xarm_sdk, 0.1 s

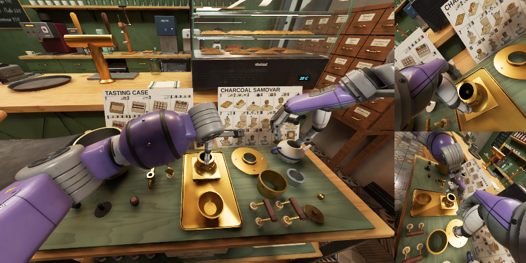R 421 -283 262, 0 0 -100, 64 76 0, 31, tips 15 24 124, 24 70 125, 6 70 125, -10 40 67. L 531 -90 124, -2 -1 -100, -100 9 2, 79, tips 15 0 124, 24 -94 125, 6 -94 125, -10 -40 66. Base. Head -8 37. Camera 196 -12 478, 79 -11 -60, -14 -99 0
right.set_servo_cartesian([421.1, -282.8, 261.7, 179.8, -0.2, 139.9])
right.set_gripper_position(275)
right.move_thumb(15.2, 23.7, 124.1)
right.move_index(23.6, 70.0, 125.2)
right.move_middle(6.4, 69.5, 125.2)
right.move_ring(-10.0, 40.2, 66.5)
left.set_servo_cartesian([531.3, -89.6, 123.5, 178.8, -0.6, -95.2])
left.set_gripper_position(698)
left.move_thumb(14.9, 0.0, 124.5)
left.move_index(24.1, -93.8, 125.2)
left.move_middle(5.9, -93.9, 125.0)
left.move_ring(-10.1, -40.1, 66.0)
base.move(0.0, 0.0, 0.0)
head.move(-8.0, 37.1)

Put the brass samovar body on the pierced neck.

right.set_servo_cartesian([421.1, -282.7, 261.7, 179.8, -0.1, 139.9])
right.set_gripper_position(279)
right.move_thumb(14.8, 23.2, 124.6)
right.move_index(23.7, 69.6, 125.3)
right.move_middle(6.4, 69.7, 125.3)
right.move_ring(-10.0, 40.4, 66.9)
left.set_servo_cartesian([532.4, -88.7, 136.5, 178.8, -0.6, -95.1])
left.set_gripper_position(635)
left.move_thumb(14.9, -5.0, 124.5)
left.move_index(24.1, -86.8, 125.2)
left.move_middle(5.9, -87.9, 125.0)
left.move_ring(-10.1, -40.1, 66.4)
